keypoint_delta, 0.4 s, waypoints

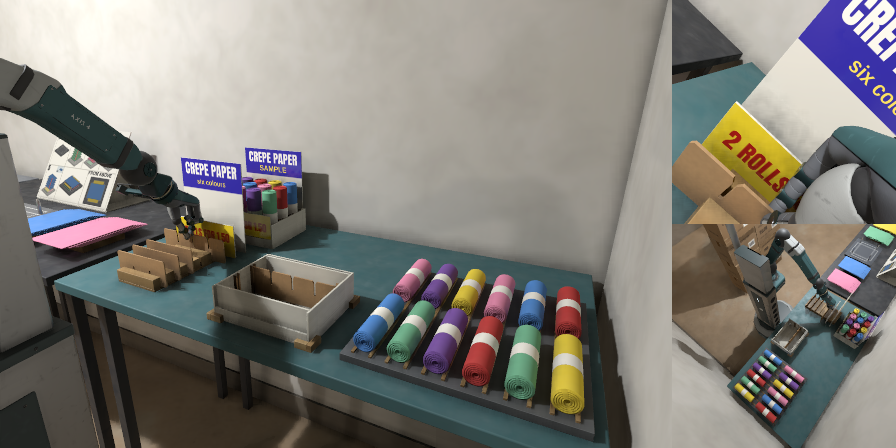R -380 377 1034, 4 100 8, 46 -9 88, 0, tips 15 40 124, 17 53 125, 6 44 72. Base. Camera 432, 0 32 95, 100 0 0

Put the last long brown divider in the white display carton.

R500494500500500500500500500t502518493i503484493m500500496
